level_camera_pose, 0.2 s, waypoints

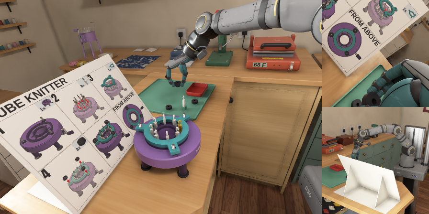R 31 281 616, 0 100 0, -95 0 30, 19, tips 14 23 104, 17 53 105, 4 55 105. Base. Camera 425, -6 52 85, 99 11 0
R508570404500600500405500530019t500500500i500500500m500500500 B500500500

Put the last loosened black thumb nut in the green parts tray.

R509574417500600500414499550003t501519493i500488495m500494497
